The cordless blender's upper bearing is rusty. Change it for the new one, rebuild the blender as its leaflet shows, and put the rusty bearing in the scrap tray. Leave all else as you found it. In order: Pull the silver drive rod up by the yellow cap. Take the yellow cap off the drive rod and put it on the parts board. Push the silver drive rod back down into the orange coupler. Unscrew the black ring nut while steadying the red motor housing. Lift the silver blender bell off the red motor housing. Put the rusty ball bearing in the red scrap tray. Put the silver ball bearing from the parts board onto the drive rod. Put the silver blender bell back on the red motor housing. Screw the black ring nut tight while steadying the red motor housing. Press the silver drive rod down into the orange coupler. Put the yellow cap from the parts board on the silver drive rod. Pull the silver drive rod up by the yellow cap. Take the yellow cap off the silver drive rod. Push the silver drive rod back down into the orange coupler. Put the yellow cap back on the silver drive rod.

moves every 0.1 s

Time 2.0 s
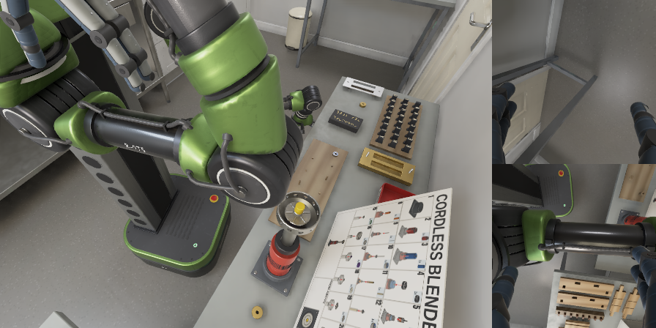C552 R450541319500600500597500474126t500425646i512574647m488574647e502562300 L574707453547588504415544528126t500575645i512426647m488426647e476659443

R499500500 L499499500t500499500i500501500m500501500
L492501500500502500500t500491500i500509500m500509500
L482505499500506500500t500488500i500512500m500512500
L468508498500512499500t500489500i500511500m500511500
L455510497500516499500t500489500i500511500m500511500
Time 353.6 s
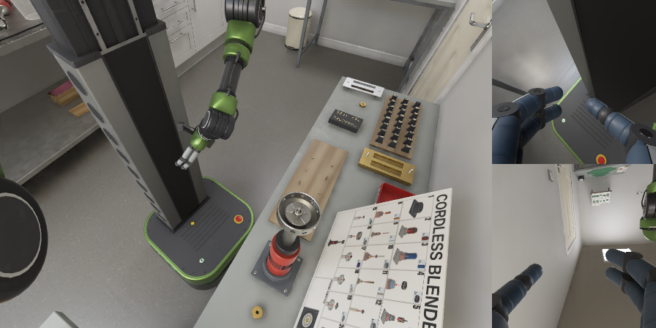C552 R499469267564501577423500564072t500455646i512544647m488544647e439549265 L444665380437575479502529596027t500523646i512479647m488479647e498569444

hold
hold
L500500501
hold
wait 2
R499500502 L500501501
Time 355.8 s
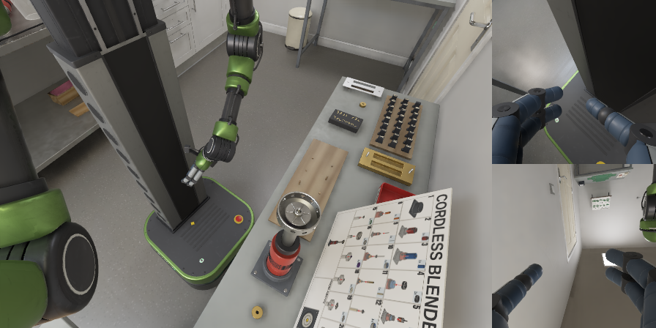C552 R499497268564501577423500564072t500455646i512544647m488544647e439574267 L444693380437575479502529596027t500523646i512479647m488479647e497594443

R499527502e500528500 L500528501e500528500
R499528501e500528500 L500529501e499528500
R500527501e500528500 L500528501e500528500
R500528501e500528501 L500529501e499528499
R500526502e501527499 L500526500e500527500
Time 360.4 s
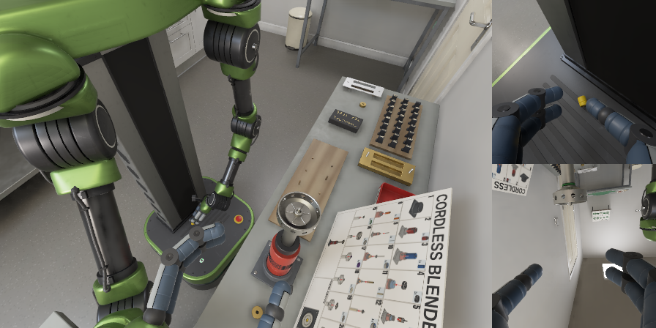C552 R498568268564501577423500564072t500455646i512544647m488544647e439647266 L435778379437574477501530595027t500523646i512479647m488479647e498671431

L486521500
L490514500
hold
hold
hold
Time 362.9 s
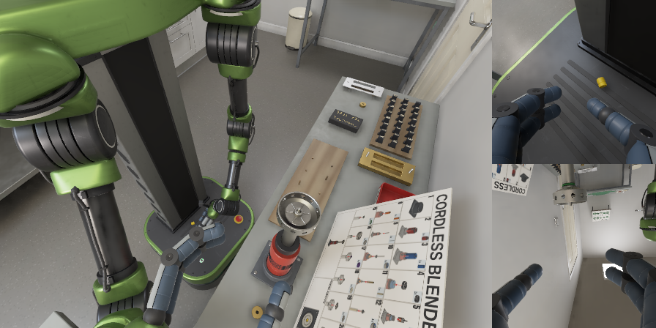C552 R498568268564501577423500564072t500455646i512544647m488544647e439647266 L445776372437574476499530595034t500526647i512475648m488475648e493671432

Lt500543500i500459501m500456500
Lt500538496i500462496m500460496
Li500476495
hold
hold
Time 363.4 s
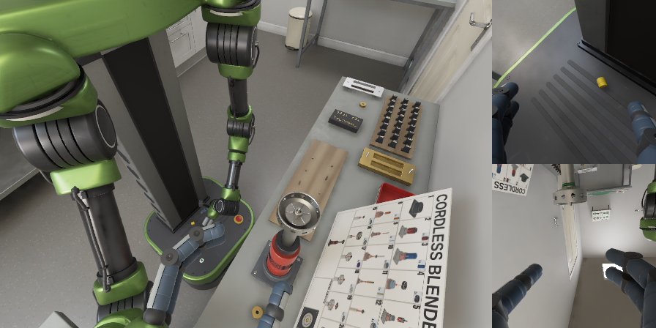C552 R498568268564501577423500564072t500455646i512544647m488544647e439647266 L445776372437574476499530595126t500574646i512428647m488427647e493671432

hold
Lt500493500i500508500m500508500
L499499500t500489500i500512500m500512500
Lt500490499m500511499
Lt500491499i500510499m500510499
Lt500490499i500511499m500511499
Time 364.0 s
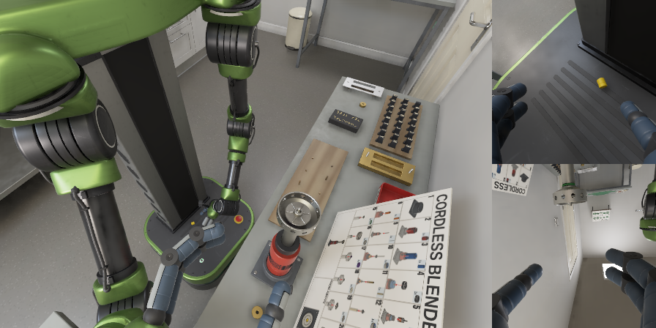C552 R498568268564501577423500564072t500455646i512544647m488544647e439647266 L445775371437574476499530595106t500562646i512440647m488440647e493671432

Lt500489500i500511500m500512500
Lt500489500i500512500m500513500
Lt500488498i500513495m500513495
Lt500489495i500512492m500513491
Lt500488489i500513485m500514485
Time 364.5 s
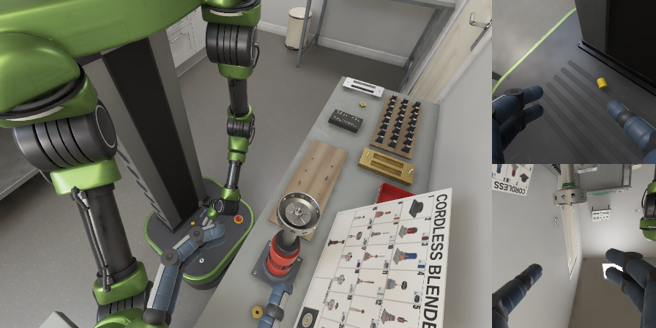C552 R498568268564501577423500564072t500455646i512544647m488544647e439647266 L445775371437574476499530595068t500545644i512460642m488460642e493671432

Lt500487486i500511488m500511489
Lt500488489i500511492m500510493
Lt500489494i500510498m500509498
Lt500490497i500506499m500506499
Lt500494499i500505500m500505500
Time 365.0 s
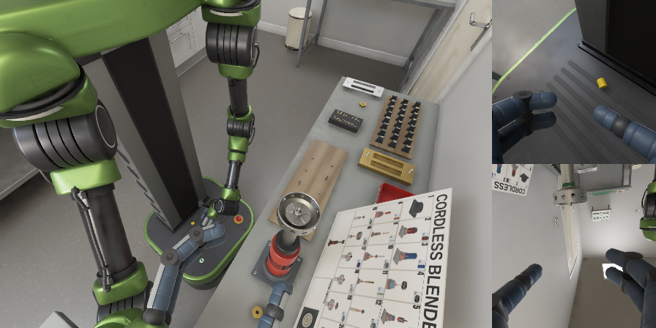C552 R498568268564501577423500564072t500455646i512544647m488544647e439647266 L445775371437574476499530595034t500527630i512476631m488476631e493671432

Lt500498499i500502499m500502499
Lt500496498i500504499m500504499
Lt500498499i500501499m500501499
Lt500496498i500502499m500503499
Lt500501502i500499501m500499501
Lt500501502m500499501
Li500499501
L497503503
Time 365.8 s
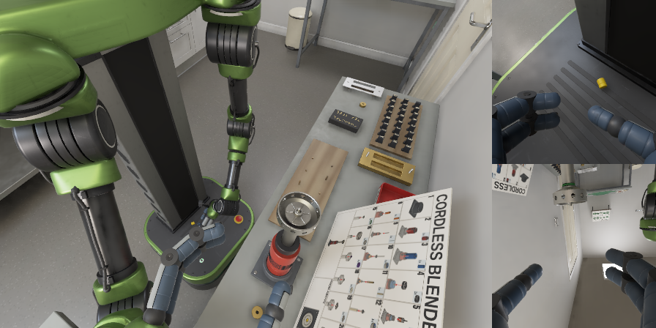C552 R498568268564501577423500564072t500455646i512544647m488544647e439647266 L445775371437574476499530595027t500523630i512478631m488479631e493671432

L490507506
L484512510
L479515512
L478516513
L480515512
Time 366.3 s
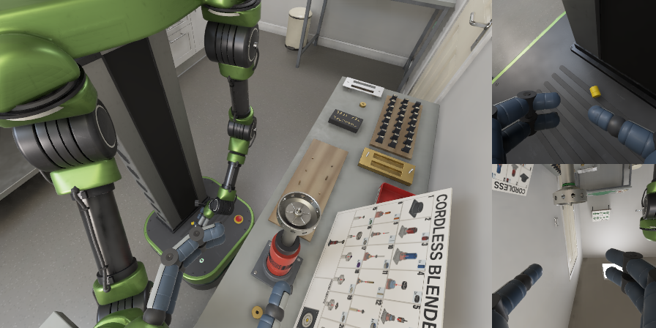C552 R498568268564501577423500564072t500455646i512544647m488544647e439647266 L439780375438574476499530595028t500523630i512478631m488478631e495672429

L486511510
L492506506
hold
hold
hold
hold
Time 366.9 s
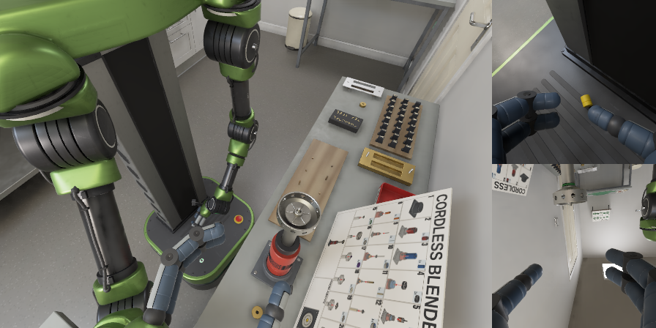C552 R498568268564501577423500564072t500455646i512544647m488544647e439647266 L435783377437574476499530595028t500523630i512478631m488478631e496672426

Lt500495504i500505502m500505502
Li500494503
Li500492503
Lt500495503i500490503m500505502
Lt500495503m500505502
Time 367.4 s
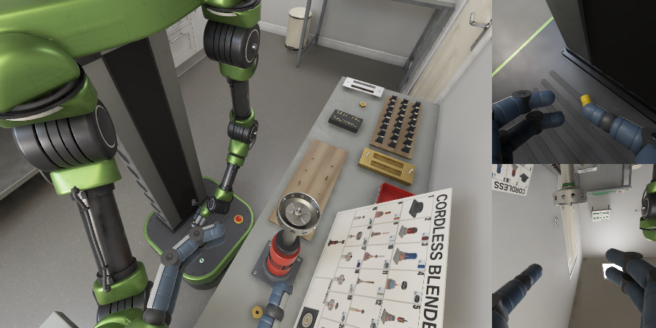C552 R498568268564501577423500564072t500455646i512544647m488544647e439647266 L435783377437574476499530595022t500517635i512471635m488484634e495672426

Lt500495503i500496503
Lt500495502i500496502m500505501
Lt500498503i500497502m500505501
Lt500501503i500497502m500503501
Lt500503504i500497502m500501502
Lt500504504i500497502m500499503
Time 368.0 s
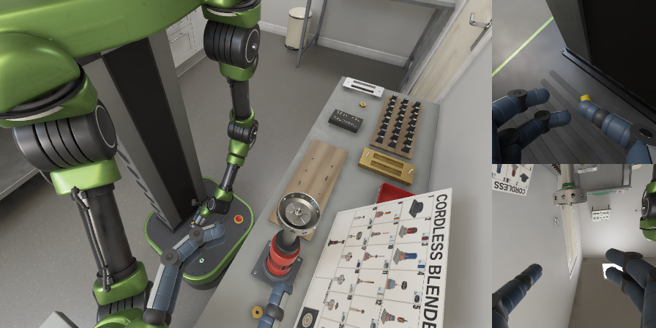C552 R498568268564501577423500564072t500455646i512544647m488544647e439647266 L435783377437574476499530595019t500514640i512465638m488490636e495672426

Lt500504504i500497502
Lt500505504i500497502m500498503
Lt500504503i500497502m500497503
Li500497502
Li500496502m500497503
Li500496502m500497503
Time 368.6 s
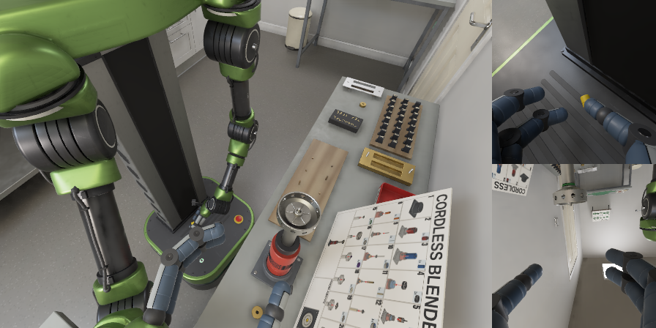C552 R498568268564501577423500564072t500455646i512544647m488544647e439647266 L435783377437574476499530595031t500521646i512459642m488485642e496672426

Li500496502m500497503
Li500496502m500497503
Li500496501m500496502
Li500496501m500496502
Li500496501m500497502
Li500496501
Li500496501
Lt500516493i500515489m500486489
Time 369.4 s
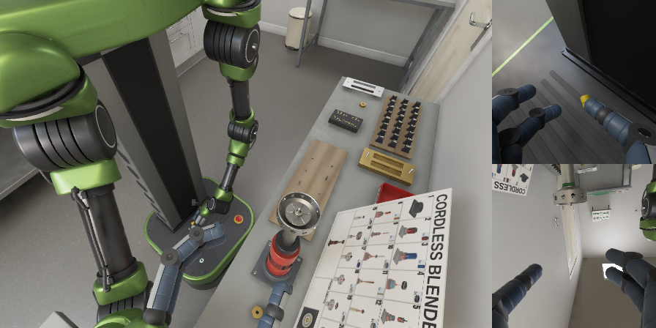C552 R498568268564501577423500564072t500455646i512544647m488544647e439647266 L435783377437574476499530595040t500521646i512450645m488479647e496672426

Lt500512484i500514491m500489484
Lt500510485i500515488m500491486
Lt500499490i500512492m500502492
Lt500492496i500511494m500508497
Lt500491499i500510498m500506500
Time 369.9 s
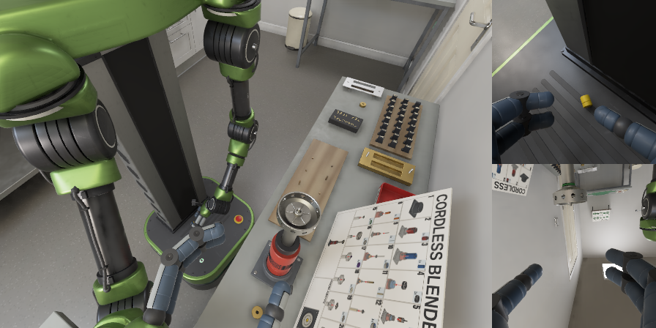C552 R498568268564501577423500564072t500455646i512544647m488544647e439647266 L435783377437574476499530595037t500527630i512473631m488475630e496672426

Lt500494499m500505500
Lt500499500i500501500m500501500
L499501501t500499500i500502500m500502500
L497504503
L494508505
L491512507
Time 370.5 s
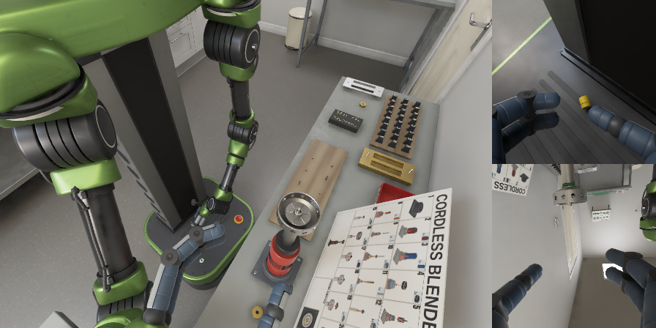C552 R498568268564501577423500564072t500455646i512544647m488544647e439647266 L434784378437574476499530595028t500523629i512478631m488478631e495672425

L490513508
L492513507
L495512505
L498511503
L499510501
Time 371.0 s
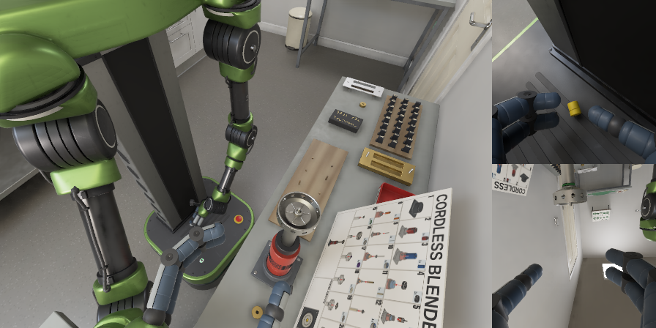C552 R498568268564501577423500564072t500455646i512544647m488544647e439647266 L431789380437574476499530595028t500523629i512478631m488478631e494673421

hold
hold
hold
hold
hold
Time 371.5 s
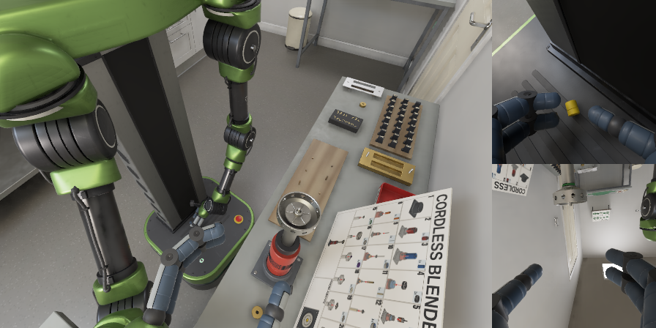C552 R498568268564501577423500564072t500455646i512544647m488544647e439647266 L431791380437574476499530595028t500523629i512478631m488478631e493673419

Lt500498502i500502501m500502501
Li500500501
Li500496502m500502501
Lt500498502m500502501
Li500495502m500502501
Lt500498502i500495502m500502501
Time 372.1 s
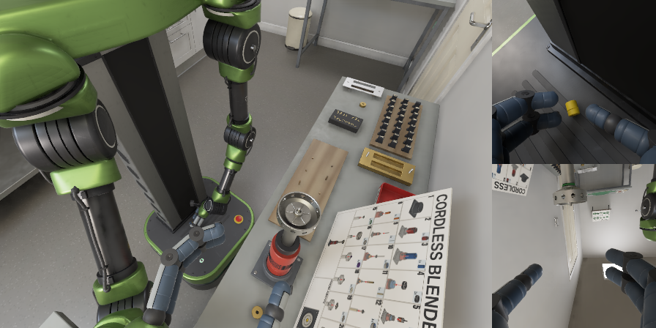C552 R498568268564501577423500564072t500455646i512544647m488544647e439647266 L431791380437574476499530595026t500521632i512476633m488480632e493673419

Lt500498502i500495502m500502501
Li500496501m500502501
Lt500498501i500496501m500502501
Lt500498501i500497501m500501501
Lt500498501m500500501
Lt500498501i500499501m500499501
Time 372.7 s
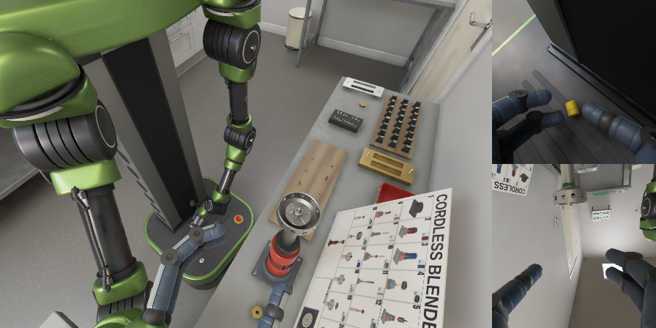C552 R498568268564501577423500564072t500455646i512544647m488544647e439647266 L431791380437574476499530595024t500517635i512468636m488483634e493673419

Lt500498501i500499501m500499501
Lt500498501i500499501m500499501
Lt500498501i500499501m500499501
Lt500498501i500499501m500499501
Lt500498501i500499501m500499501
Lt500498501i500499501m500499501
Lt500498501i500498501m500499501
Lt500498501m500499501
Lt500498501i500498501m500499501
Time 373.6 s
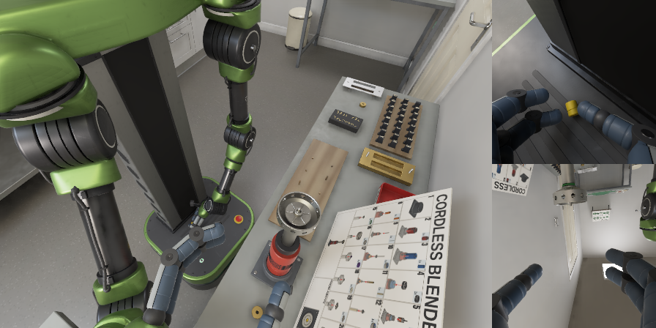C552 R498568268564501577423500564072t500455646i512544647m488544647e439647266 L431791380437574476499530595022t500512638i512465638m488481637e493673419

Lt500498501m500499501
Lt500498501m500499501
Lt500498501i500499501m500499501
Lt500498501i500499501m500499501
Lt500499501i500499501m500499501
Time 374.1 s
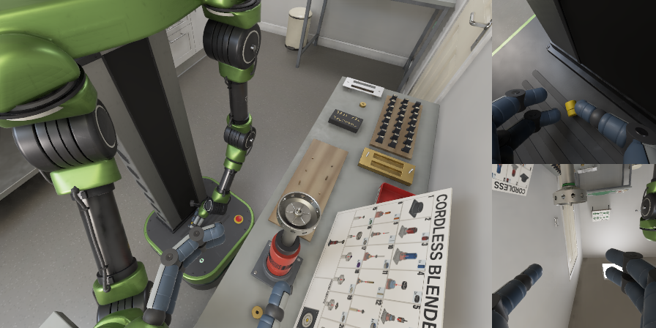C552 R498568268564501577423500564072t500455646i512544647m488544647e439647266 L431791380437574476499530595021t500509639i512463639m488479638e493673419

Lt500500501i500498501m500499501
Lt500501502m500499501
Lm500499501
Lt500502502i500498501m500499501
Lt500502502m500499501
Lt500502502m500499501
Lt500502502i500498501m500499501
Lt500503502m500499501
Lt500503502m500499501
Li500498501m500499501
Lm500499501
Lm500499501
Li500498501m500499501
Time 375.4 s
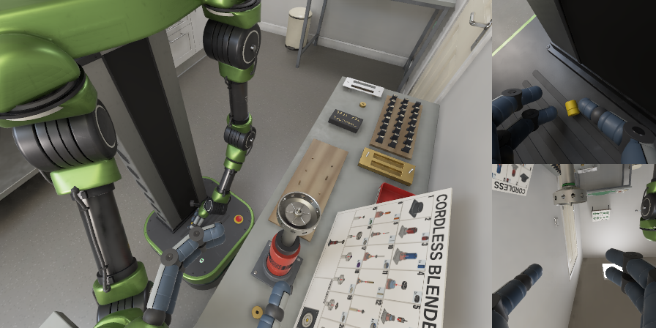C552 R498568268564501577423500564072t500455646i512544647m488544647e439647266 L431790380437574476499530595031t500514645i512457643m488474642e493673419

Lm500499501
Li500498501m500499501
Li500498501m500499501
Lm500499501
Li500498501m500498501
Li500498501
Lm500498501
Li500498501
Li500498500
Li500497500m500498501
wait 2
Lm500498501
Li500499501
hold
Li500499501
Li500498500
Li500498500
Li500498500
Li500498500
hold
Li500498500
hold
Lt500499501m500502501
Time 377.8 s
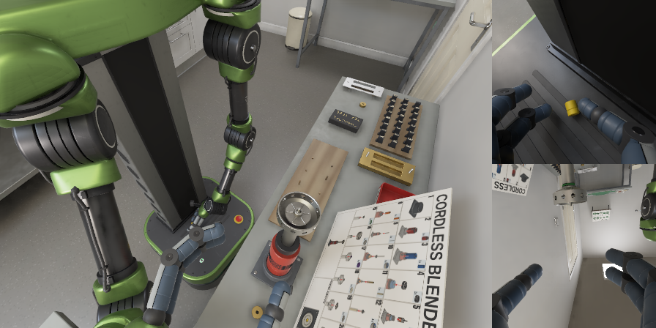C552 R498568268564501577423500564072t500455646i512544647m488544647e439647266 L431790380437574476499530595040t500513645i512444646m488468646e493673419

hold
Li500499501
Lm500502501
Li500499500m500502501
Li500498500m500502501
Li500497500m500503501
Li500498500m500503500
Li500498500m500504500
Li500498500m500504500
Lm500504500
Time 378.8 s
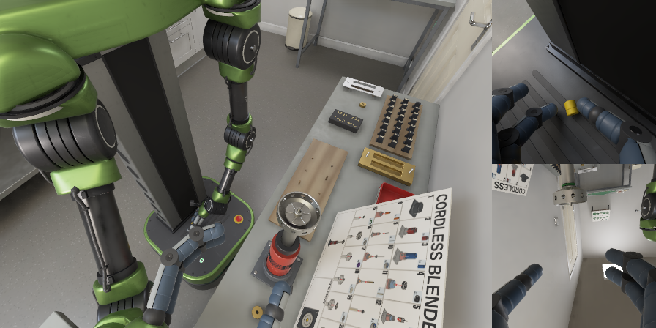C552 R498568268564501577423500564072t500455646i512544647m488544647e439647266 L431790380437574476499530596037t500512645i512440647m488475648e493673419

Lm500504500
Lm500504500
Lm500504499
Lm500504499
Lm500504499
hold
Lm500503500
Lm500503500
Lm500503500
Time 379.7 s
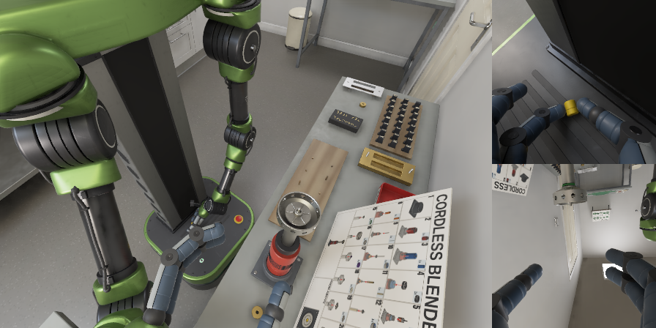C552 R498568268564501577423500564072t500455646i512544647m488544647e439647266 L431790380437574476499530596033t500512645i512439647m488484647e493673419

Lm500504499
Lm500504499
hold
Lm500503500
Lm500503500
Lm500504499
L499501500m500504499
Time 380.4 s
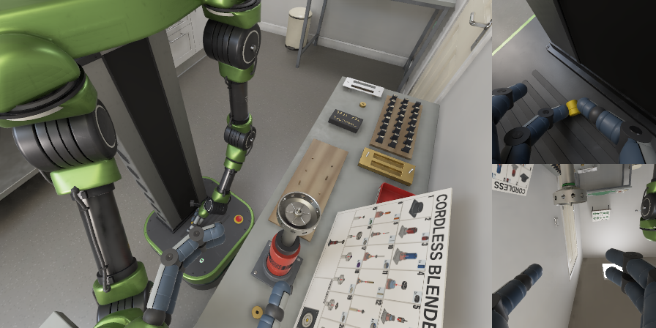C552 R498568268564501577423500564072t500455646i512544647m488544647e439647266 L431790380437574476499530596031t500512645i512439647m488488647e493673419

Lm500505498
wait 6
L499499500
L499497499
L499494500
L499492500
L500491501t500498499m500502499
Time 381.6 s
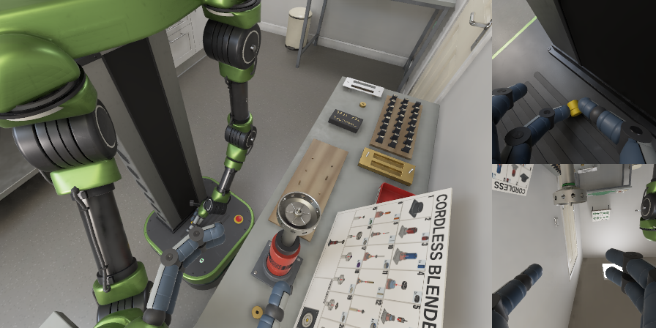C552 R498568268564501577423500564072t500455646i512544647m488544647e439647266 L431789380438574476499530595032t500513646i512439647m488489646e494673420

L500492501
L500494500500500500500t500497498m500501499
Lt500496498m500501499
hold
hold
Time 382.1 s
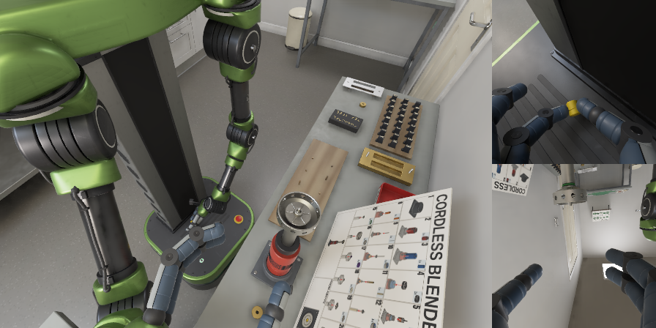C552 R498568268564501577423500564072t500455646i512544647m488544647e439647266 L431787380438574476499530595031t500511644i512439647m488488647e495673422

hold
hold
hold
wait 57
L503493499
L506486498
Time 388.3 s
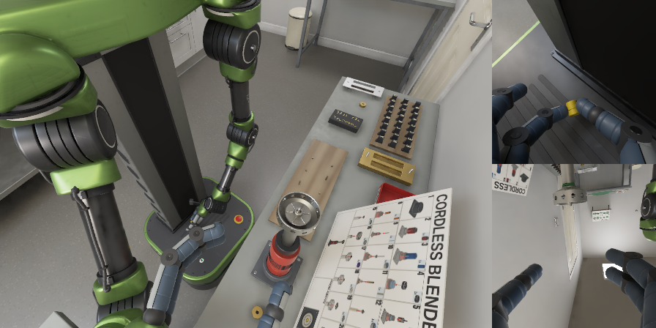C552 R498568268564501577423500564072t500455646i512544647m488544647e439647266 L432786380437574476499530596030t500511644i512439647m488487647e495673423

L511480496
L514476494
L518474492
L520474491
L520476491
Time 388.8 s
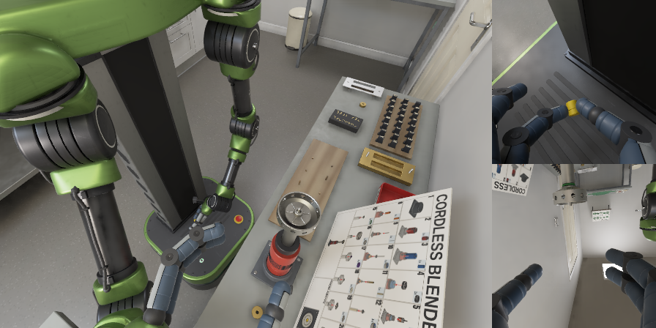C552 R498568268564501577423500564072t500455646i512544647m488544647e439647266 L438776377437574477499530596030t500511644i512439647m488487647e497671432

L518480492
L512486494
hold
hold
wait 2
L500499501
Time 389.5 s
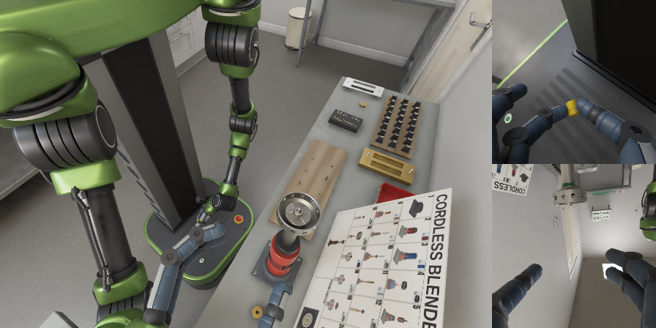C552 R498568268564501577423500564072t500455646i512544647m488544647e439647266 L442772375437574476499530596030t500511644i512439647m488487647e496670436

R499496501 L500497501
R499492501e500493500 L500493501e500494500
R500488501e500489500 L500489500e500489499
R500484501e500484501 L499484500e499483498
R500480502e500481501 L499481500e499480498
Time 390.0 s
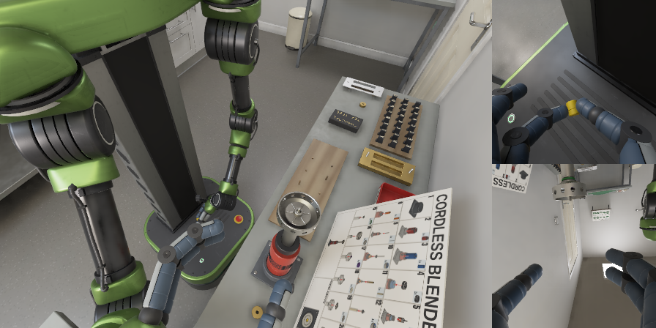C552 R498565268564501577423500564072t500455646i512544647m488544647e439644265 L442769375437574476499530596030t500511644i512439647m488487647e496667436

R500476502e500476500 L500476500e500476499
R500471502e500473499 L500472500e500473500
R499468501e501469497 L500468500e500471502
R499465501e501467496 L500466501e501471503
R499466501e501468497 L500467501e501471503
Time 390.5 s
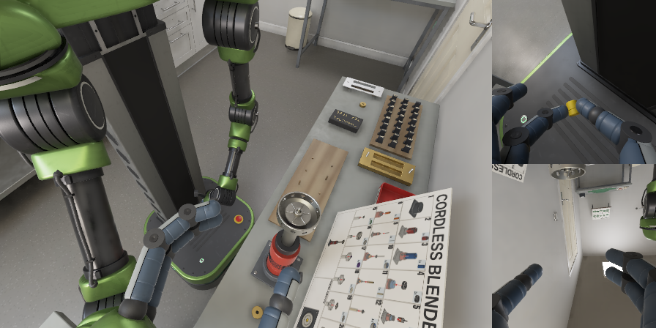C552 R498554268564501577423500564072t500455646i512544647m488544647e440633265 L442758375438574476499530596030t500511644i512439647m488487647e496657437

R500469502e501470499 L500470501e500471501
R500470502e501471499 L500470501e500471500
R500470502e500471500 L500471501e500472500
R500471501e500472500 L500472500e500472499
R499471501e500472500 L500472501e500472499
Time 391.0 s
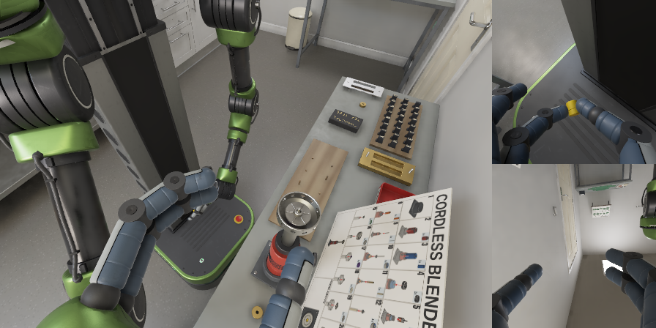C552 R498542268564501577423500564072t500455646i512544647m488544647e440621264 L442746375438574476499530596030t500511644i512439647m488487647e496645437

R499471501e500472500 L499472500e500472499
R499472501e500472501 L499472501e500472499
R500471502e500472500 L500471501e500472500
R500471502e500472500 L500472501e500472500
R500472502e500472500 L500472501e500472500
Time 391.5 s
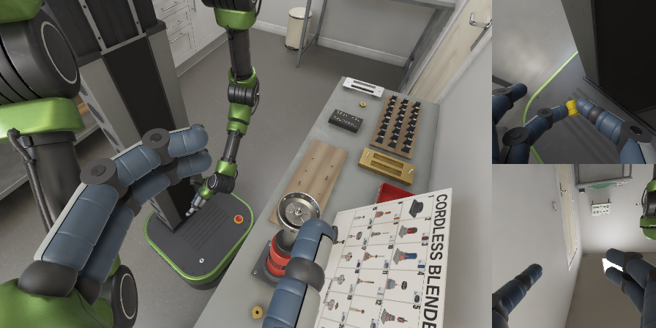C552 R498530268564501577423500564072t500455646i512544647m488544647e440610264 L442734375438574476499530596030t500511644i512439647m488487647e496634437

R500472502e500473501 L500473500e500472499
R499471501e500472500 L500471500e500472500
R499471501e500472500 L500471500e500472500
R499471501e500472500 L500472501e500472500
R500472502e500472501 L500473501e500472499
